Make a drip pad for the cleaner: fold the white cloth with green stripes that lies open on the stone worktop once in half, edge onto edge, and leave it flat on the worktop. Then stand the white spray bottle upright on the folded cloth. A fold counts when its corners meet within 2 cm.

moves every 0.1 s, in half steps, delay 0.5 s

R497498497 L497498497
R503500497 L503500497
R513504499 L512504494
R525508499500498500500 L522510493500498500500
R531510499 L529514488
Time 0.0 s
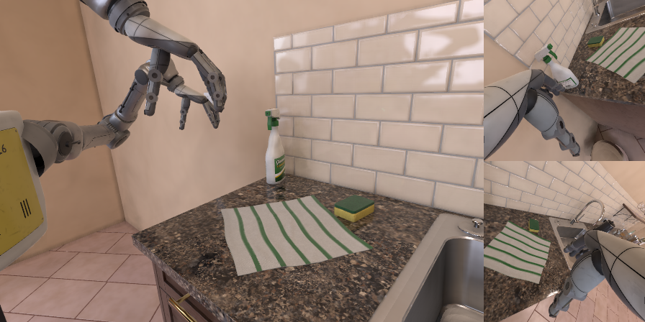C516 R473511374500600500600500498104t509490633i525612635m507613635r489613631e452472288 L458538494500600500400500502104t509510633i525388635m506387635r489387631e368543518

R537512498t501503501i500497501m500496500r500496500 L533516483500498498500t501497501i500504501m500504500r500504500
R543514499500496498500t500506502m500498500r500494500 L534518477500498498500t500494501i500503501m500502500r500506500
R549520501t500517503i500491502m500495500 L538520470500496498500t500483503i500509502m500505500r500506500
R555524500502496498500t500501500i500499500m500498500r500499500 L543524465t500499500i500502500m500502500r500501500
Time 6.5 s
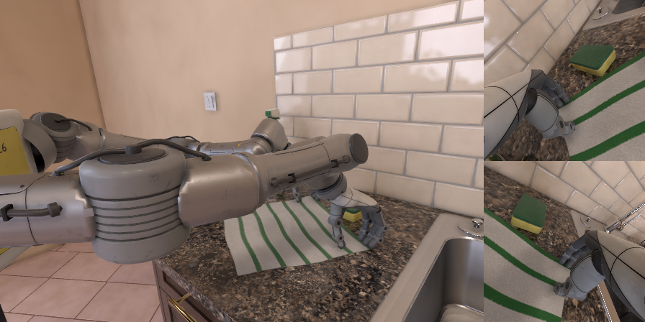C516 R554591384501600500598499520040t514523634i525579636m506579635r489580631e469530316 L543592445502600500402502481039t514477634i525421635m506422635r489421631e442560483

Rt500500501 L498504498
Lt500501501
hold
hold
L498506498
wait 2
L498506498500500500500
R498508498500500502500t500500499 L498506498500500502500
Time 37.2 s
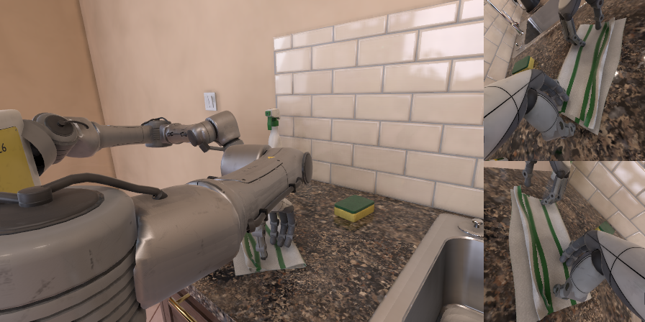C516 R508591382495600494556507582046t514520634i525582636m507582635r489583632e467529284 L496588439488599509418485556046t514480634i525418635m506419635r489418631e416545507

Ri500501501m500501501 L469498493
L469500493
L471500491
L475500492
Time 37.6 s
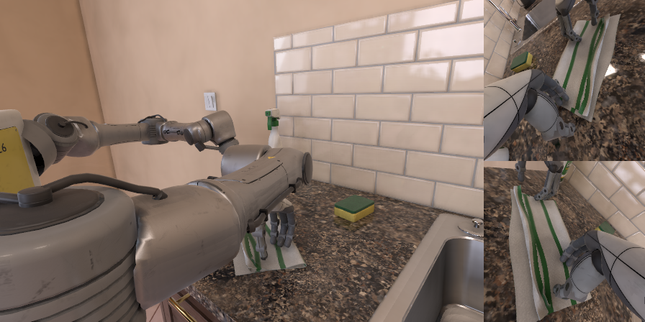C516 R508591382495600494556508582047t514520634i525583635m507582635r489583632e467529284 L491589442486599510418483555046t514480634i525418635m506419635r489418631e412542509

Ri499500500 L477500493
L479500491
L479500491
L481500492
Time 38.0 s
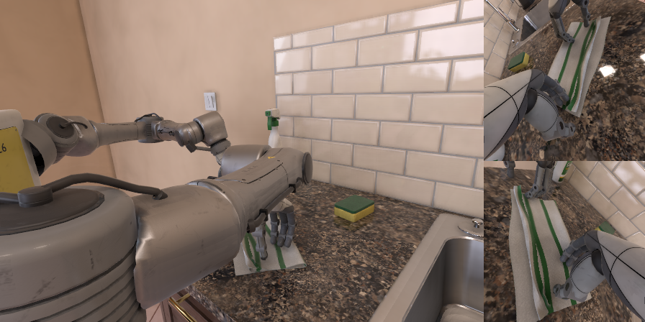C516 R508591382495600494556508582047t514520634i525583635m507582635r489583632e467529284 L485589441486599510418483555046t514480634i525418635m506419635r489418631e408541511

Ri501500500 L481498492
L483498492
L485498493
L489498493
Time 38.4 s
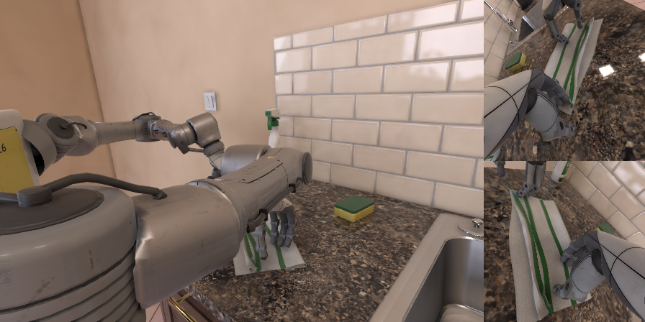C516 R508591382495600494556507582047t514520634i524583635m507582635r489583632e467529284 L481589440486599510418483555046t514480634i525418635m506419635r489418631e406540512

R496502499 L491498496
Ri500499500 L493498496
hold
hold
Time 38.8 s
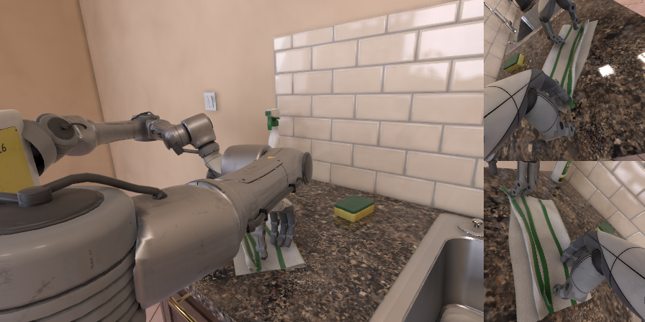C516 R508591382495600494556507582047t514520634i525583635m507582635r489583632e467529284 L477589439486599510418483555046t514480634i525418635m506419635r489418631e404539513

Ri500500501
R498498498500500500500m500501500r500499500
Rt501503500i500496500m500496500r500495500
R497498497500502500500t501504501i500495500m500495500
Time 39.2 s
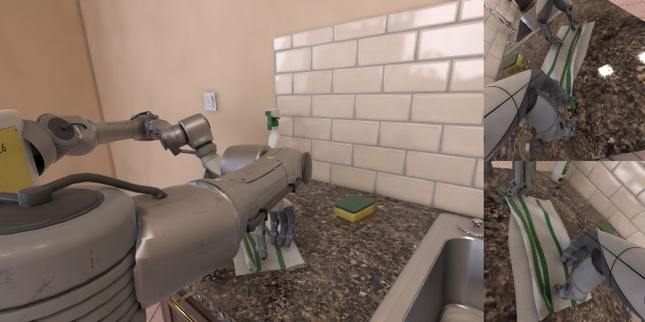C516 R508591382496600494556507582046t514520634i525582635m506582635r489583632e467529284 L475589438486599510418483555046t514480634i525418635m506419635r489418631e403539513

R497494497500506500500m500495500r500496500
R495490495500508498500t500501500i500498500m500499500r500497500 L497498497
R495486495500510498500t501508498i500493498m500497499r500495500
R495486493500512498500t500502500i500499500m500499500r500500499
R494486488500512500500i500501500r500501500
R495486487500514498500
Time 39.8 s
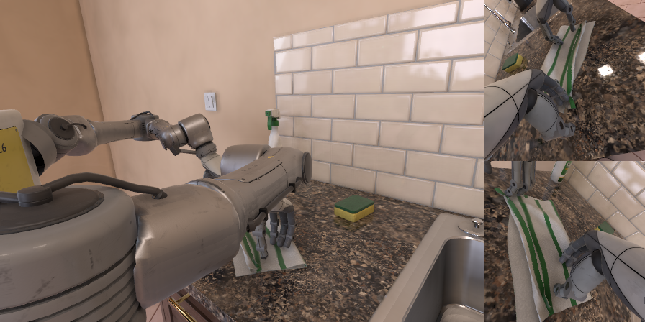C516 R508591382496600494557507582041t514522634i525579636m506579635r489579632e467529284 L475589438486599510418483555046t514480634i525418635m506419635r489418631e403539513

R493486486502516498500t500499500
R491488484502516498500
R488492481500516498500
R488496481500516498500
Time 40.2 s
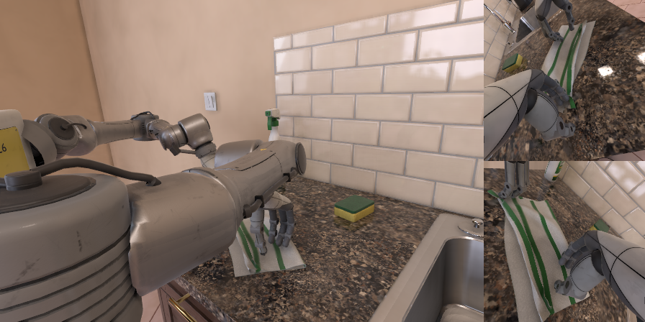C516 R508589382496600495563506578031t515527633i525573635m506576635r489575631e467526283 L475589438486599510419483555046t514480634i525418635m506419635r489418631e403539513

R490502481500516498500
R491506484500514498500
R491508486500514498500
R492510490502512498500
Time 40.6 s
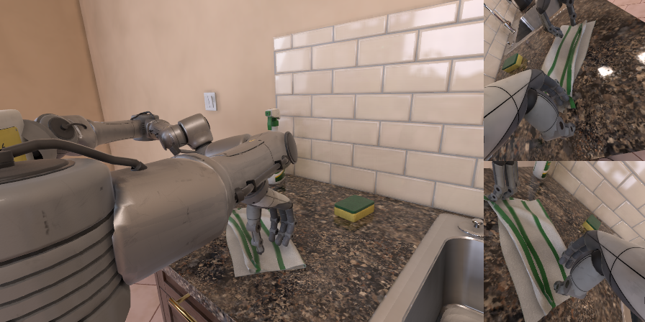C516 R507586379497600497571505570035t514525634i525576635m506576635r489577632e466522280 L475589438486599510419483555046t514480634i525418635m506419635r489418631e403539513

R493510494502512500500
R497510495500510500500
R497508497500508500500
R497508497500506498500
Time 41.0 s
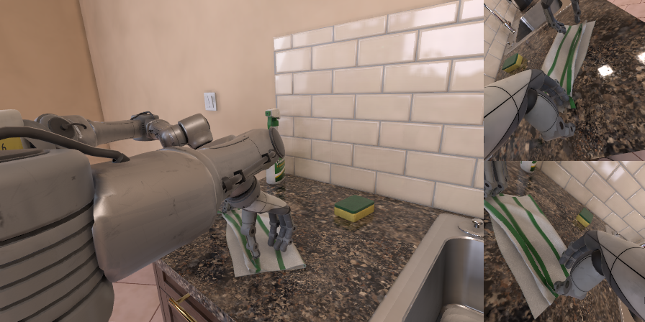C516 R505587376498600497579503562035t514525634i525576635m506576635r489577632e466520277 L475589438486599510419483555046t514480634i525418635m506419635r489418631e403539513

hold
hold
hold
hold
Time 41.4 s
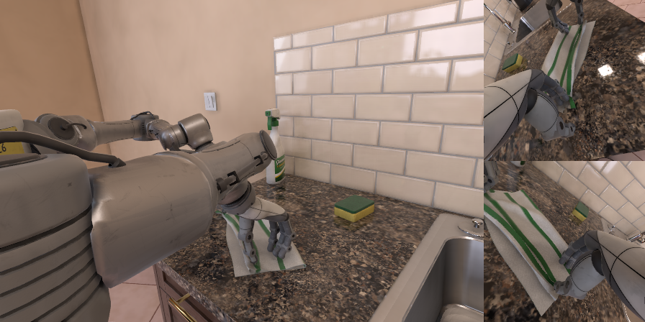C516 R504589374498600499584502554035t514525634i525576635m506576635r489577632e466521277 L475589438486599510419483555046t514480634i525418635m506419635r489418631e403539513

R498500498t500498500i500502500m500502500r500502500
R497504497
R497506497i500501500
R497506497
R497504497
R497504497
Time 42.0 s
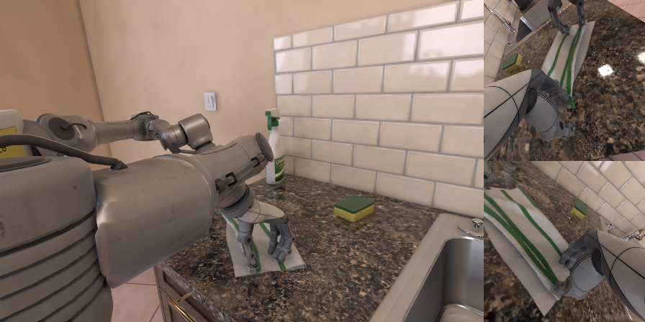C516 R504590374499600499585502552035t514525634i525576635m506576635r489577632e466521277 L475589438486599510419483555046t514480634i525418635m506419635r489418631e403539513

hold
hold
Rt499497500i500502500m500503500r500502500
R495502497t499496500
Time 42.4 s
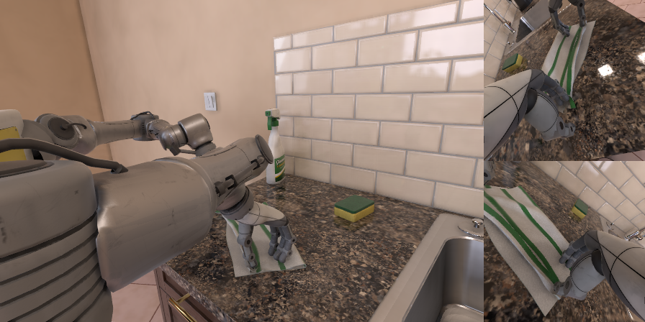C516 R504591374499600499585501552038t514524634i525578635m506578635r489579632e466522277 L475589438486599510419483555046t514480634i525418635m506419635r489418631e403539513

R493502494t499495500i500503500m500504500
R493504494t499494500i500504500m500505500r500502500
R493502494t499494501i500504500m500504501r500502500
R493502494t499493501i500505500m500506501r500504500
Ri500505500
R495504495t499493500i500506500m500506500r500504500
R493504494
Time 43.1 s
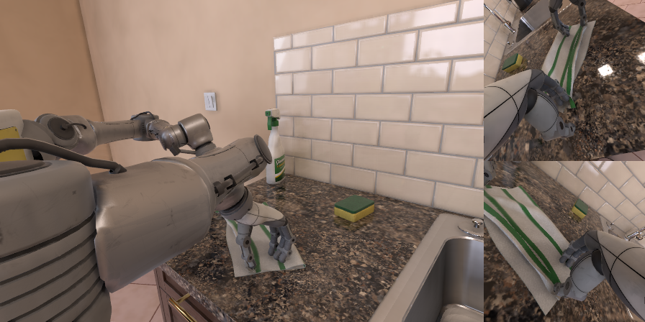C516 R504591374499600499585501552042t514522634i525580635m506580635r489581632e466522277 L475589438486599510419483555046t514480634i525418635m506419635r489418631e403539513

R493502494t499493499i500506500m500508500r500504500
R493502494t499494499m500507501
Ri500505500m500507501r500504500
R495502497t500501500m500506501
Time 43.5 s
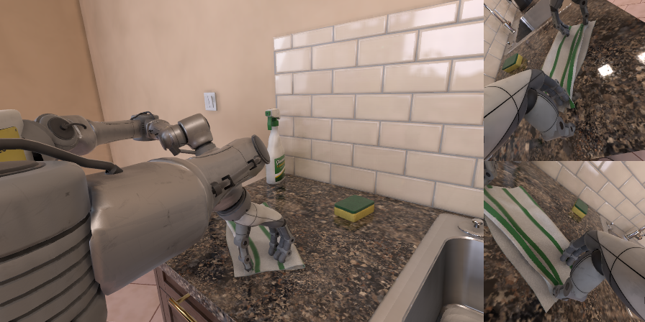C516 R503591373499600499585501552052t513517635i525585635m506584635r489584632e465521276 L475589438486599510419483555046t514480634i525418635m506419635r489418631e403539513

Rt500503500i501502500
R497504497m501503501
Ri501500500
Ri500499500m501501501
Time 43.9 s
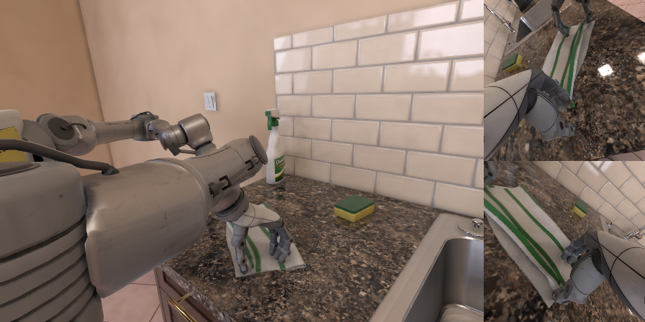C516 R502591373499600499585501552065t512510634i525591635m506590635r489588632e465521276 L475589438486599510419483555046t514480634i525418635m506419635r489418631e403539513

Ri500498500m500501501
hold
Ri500498500m500500501 L498500500t500502500i500498500m500498500r500498500
Ri500498500 L498504500
Ri499498500m500500501 L498506498i500499500m500498500
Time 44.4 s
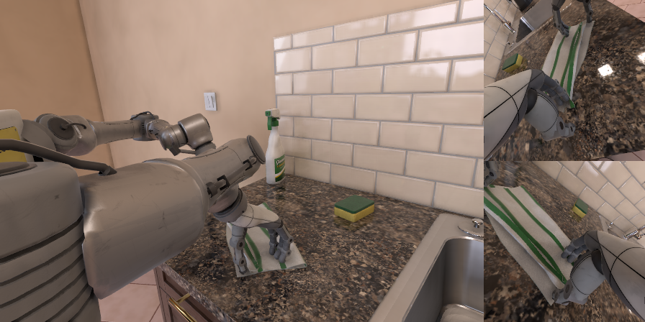C516 R501591373500600499585501552065t512511634i525593635m507592635r489591632e465521275 L475589438486599510419483555046t514480634i525418635m506419635r489418631e403539513

Rm500499501 L498506498
L496506499
L496504499
Rm500498501 Lm500498501
Li500499501
Lm500498501
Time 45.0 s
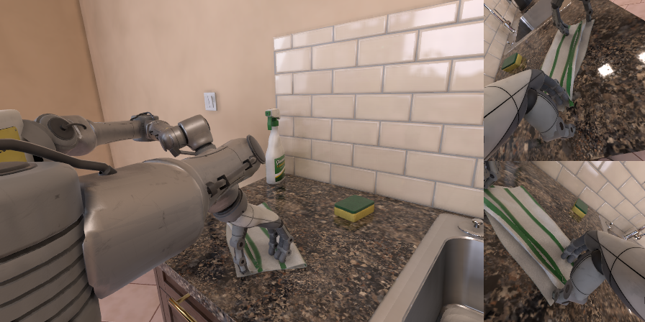C516 R501591373500600499585501552064t512511634i525591635m506592635r489591632e465521275 L475590438486599510418483555048t513482634i525417635m506417635r489416631e403540513

Lm500497501
Rm500497500 Li500498500
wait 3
R498494500500498502500t500499500i500501500m500499500r500501500
R498488500499496504500 Lm500497500
R497478503497496505500m500501500 L498502500i501498500
R496472509497494505500 Li501497500
R495470521497492503500m500502500 Lm501497501
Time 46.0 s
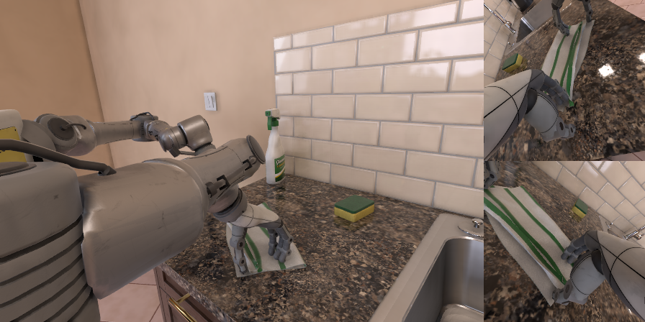C516 R501591373500600499585501552063t512511634i524590635m506591635r489591632e465521275 L475590438487599509418484555049t513482634i525417635m506417635r489416631e403540513

R491472531497490503500
R489478539497488505500
R488484542497488505500 Lm500498501
R489490547497488503500 L497504497
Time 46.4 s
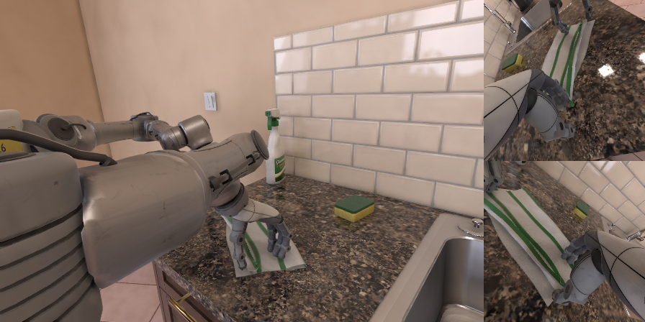C516 R501588373497600497584504554064t512511634i524591635m506590635r488592632e465520276 L475590438487599509418484555049t513482634i525417635m506416635r489416631e403540513

R489494547497488503500
R488498544499488504500 L497502497i499498501
R488502542499490504500
R490504535499492504500
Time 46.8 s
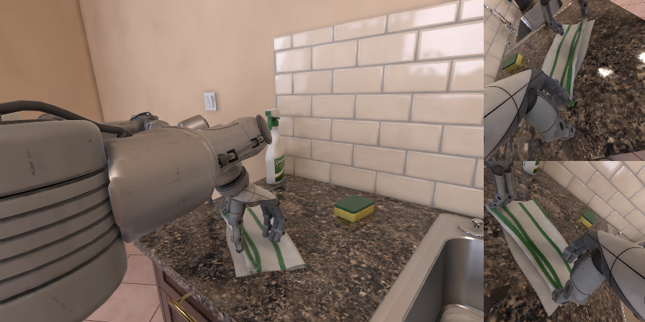C516 R500583380494600495579508561065t512511634i524591635m506592635r488592632e466517281 L475590438487599509418484555050t513482634i525416635m507416635r489416631e403540513

R493506529497492503500 Lm499498501
R495506521498494502500
R494504517500496502500
R496502507 L498504500
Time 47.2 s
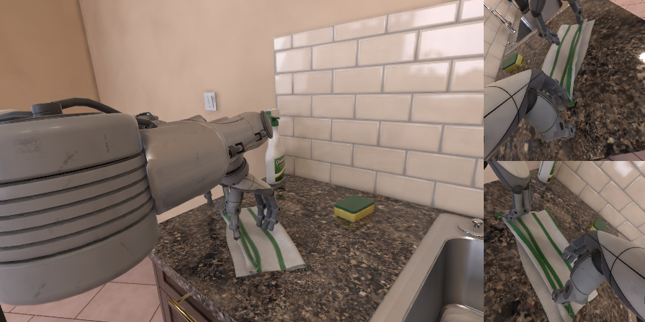C516 R497583390491599492573512567065t512511634i524591635m506592635r488592632e468518291 L475590438487599509418484555050t513482634i525416635m507416635r489416631e403540513

Li501498500m500499501
hold
Li501497500
Ri500501500
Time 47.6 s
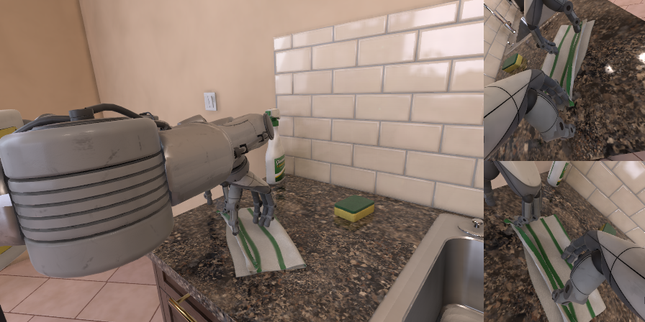C516 R496584397489599489569515570065t512511634i524591635m506592635r488592632e469519298 L475590438487599509418484556050t513482634i524417636m506416635r489416631e403540513

Rt502510502i501512499m500505501r500501500 L496502499
Rt506535500i502531494m500520501r499512500
Rt511563490i503549481m499546495r497531496 Li500498500m500498500
Rt516578470i503544477m499560480r495550484
Rt513562465i502527481m498549475r494548476
Rt508534475i501511490r496526484 Li500499500
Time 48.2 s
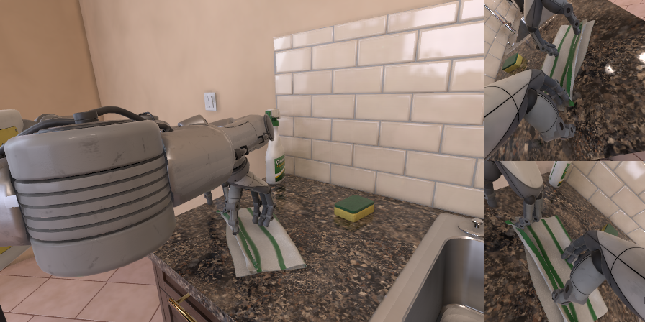C516 R496584397489599490569515571065t512511634i524591635m506592635r488592632e469520299 L475590438487599509418484556049t513482634i525416636m506416636r489416631e403540513

Rt501506495i500508492m499505496r498511491
Rt499497502i496494506m500490509
Rt497485502i490461526m499449523r500481512
Rt496469493i490424531m500403502r504424516 Lm501499501
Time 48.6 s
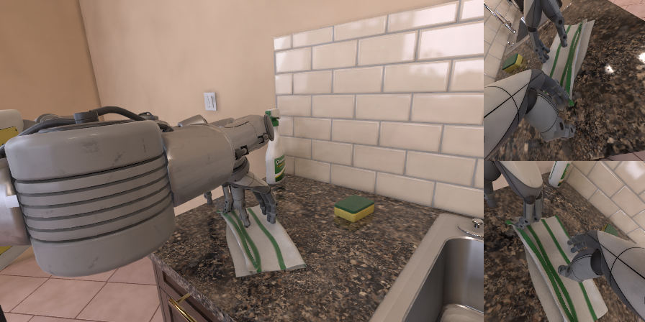C516 R496584397489599490569515571053t522570627i528639619m506638631r486624627e469520299 L475590438487599509418484556050t513482634i525416635m506416635r489416631e403540513

Rt494454484i494419517m502404464r507396480 Li499500500
Rt495460483i500440502m503441448r507419451
Rt498481486m502482466r504467452
Ri501489497 Li501500500
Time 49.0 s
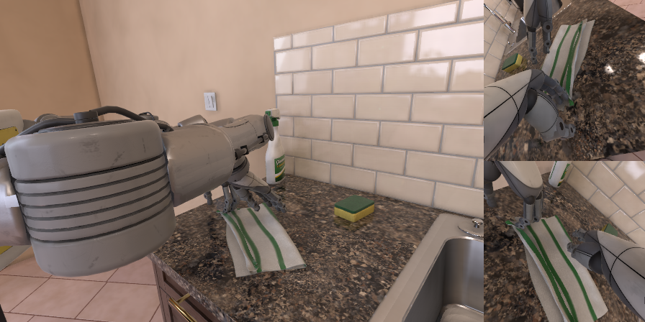C516 R496584397489599490569515571039t529600606i528652609m504660617r482653609e469520299 L475590438487599509418484556050t513482634i525416635m506416635r489416631e403540513

Rt500497497i500495499m500499494r500499493 Lm500499500
Ri500497499r500500495
R495498503i500496499
R494498507i500499500r500501498
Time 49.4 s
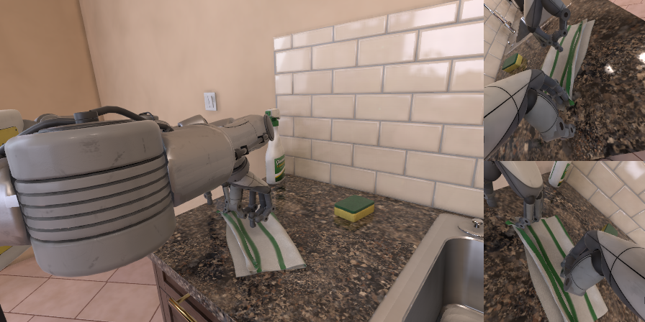C516 R496584397489599490569515571000t523555595i517565638m506551595r488548597e469520299 L475590438487599509418484555050t513482634i524416635m507416635r489416631e403540513

R496498509 Li500500501m499500501
R496500509 L497504497
R496500509
R496500509 L496504499m500499501
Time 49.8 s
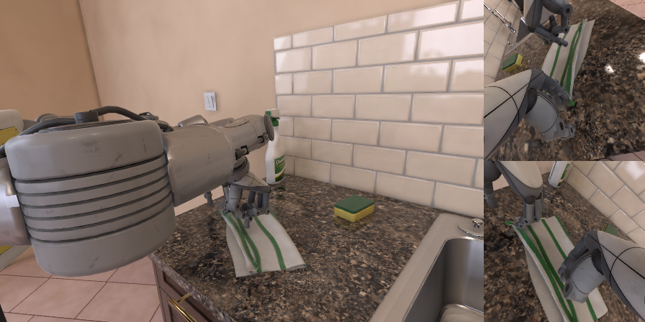C516 R496584397489599490569515571000t523549587i519553635m506547581r489543574e469520299 L475590438487599509418484555050t513482634i525416635m507416635r489416631e403540513

R496498509
R496498509 L496502499i500499500
R496498509
R496498509
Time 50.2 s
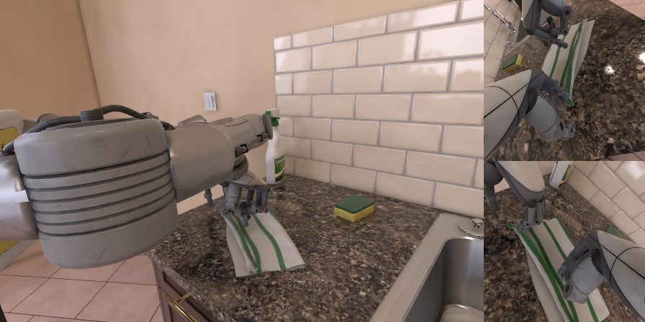C516 R496584400489599490569515571000t523548586i519552634m506547581r489543572e469520301 L475590438487599509418484555049t513482634i525417636m506417635r489416631e403540513

R493498511
R493498511 Lm500498500
R494498509
R496498509 Li500499499
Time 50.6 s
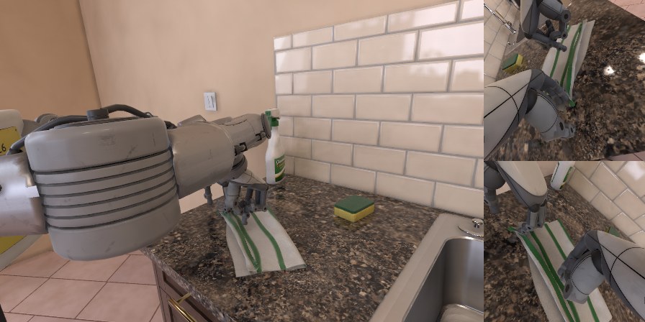C516 R495585402489599490569515571000t523548586i519552634m506547581r489543572e469520304 L475590438487599509418484555049t513482634i525417636m506417636r489416631e403540513

R496498509
R496500509 Lm500499500
R494500509
R494500509 L498504500
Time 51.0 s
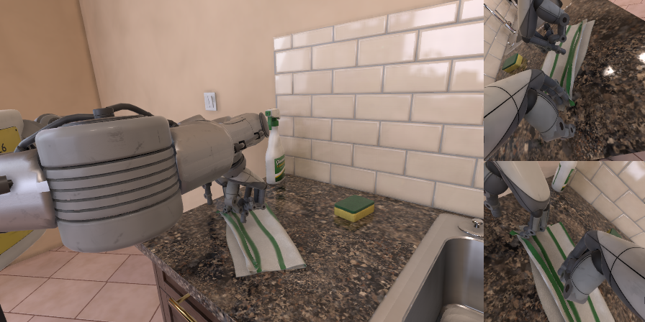C516 R494585404489599490569515571000t523548586i519552634m506547581r489543572e469520306 L475590438487599509418484555049t513482634i525417636m506416636r489416631e403540513

R494498509
R494500509 L496502499i501500501
R494500509
R494502509 Lm500499501
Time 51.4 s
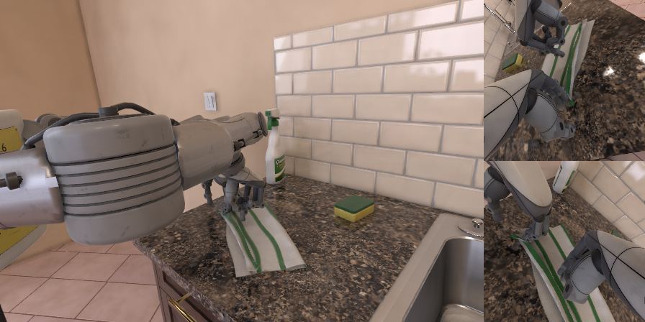C516 R494585407489599490569515571000t523548586i519552634m506547581r489543572e469520308 L475590438487599509418484555050t513482634i525416635m506416635r489416631e403540513

R494500509
R494500509
R494502509 L496504499
R494504507 Li500499500
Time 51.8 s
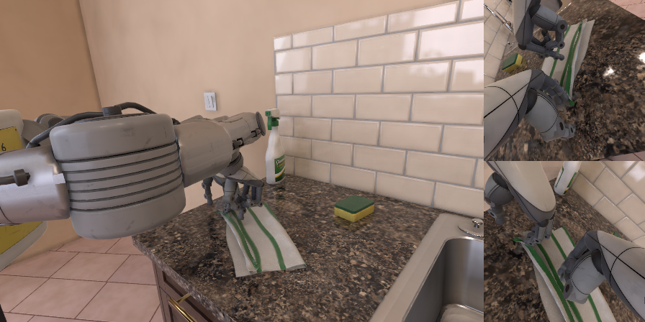C516 R493585409489599490569515571000t523548586i519552634m506547581r489543572e469520310 L475590438487599509418484556049t513482634i525416635m506416635r489416631e403540513

R494502507
R494502509
R494504507
R495508505 Lm500498501
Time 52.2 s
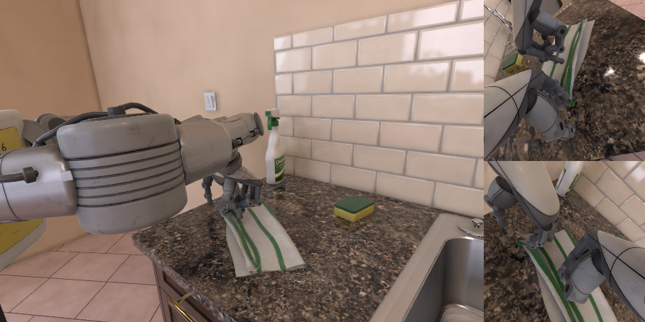C516 R492585411489599490569515571000t523548586i519552634m506547581r489543572e469520313 L475590438487599509418484555049t513482634i525417635m507416635r489416631e403540513

R497508503
R497508503
R497508503
R495510503
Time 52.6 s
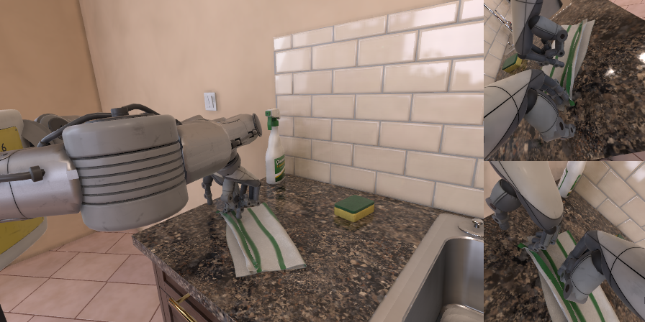C516 R491586413489599490569515571000t523548586i519552634m506547581r489543572e469521315 L475590438487599509418484555049t513482634i525416635m507416635r489416631e403540513

R496506501
Li499500500
hold
L497502497
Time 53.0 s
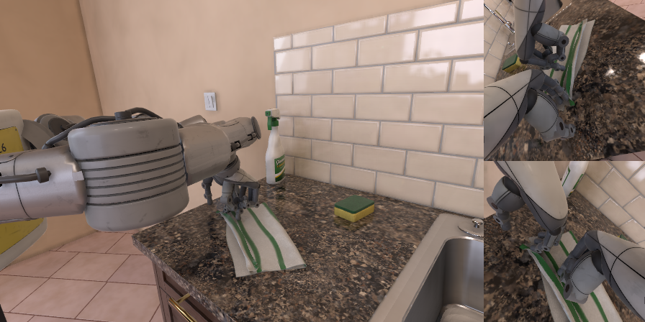C516 R491588415489599490569515571000t523548586i519552634m506547581r489543572e469522316 L475590438487599509418484555049t513482634i525416635m507416635r489416631e403540513

hold
R500502498 L498504500
R500506498
R498506498 L496502499i501499500
R498504500 Li501499501
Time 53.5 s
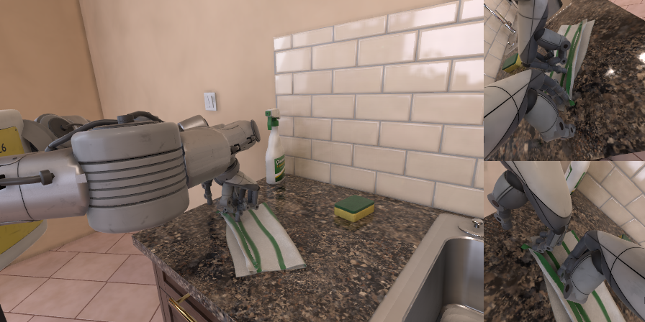C516 R490590415489599490569515571000t523548586i519552634m506547581r489543572e469523317 L475590438487599509418484555049t513482634i524416635m506416635r489416631e403540513

hold
L496504499
R497500495
R498500491 L497504497
R498500489
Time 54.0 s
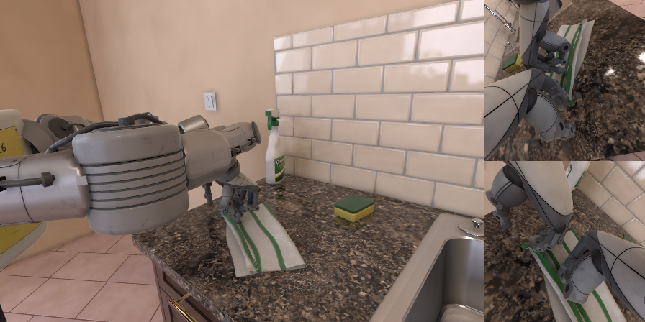C516 R491591415489599490569515571000t523548586i519552634m506547581r489543572e469523317 L475590438487599509418484556049t513482634i524417635m507416635r489416631e403540513

R497500487
R497502485 L496502499i501499500
R498502483
R498500481
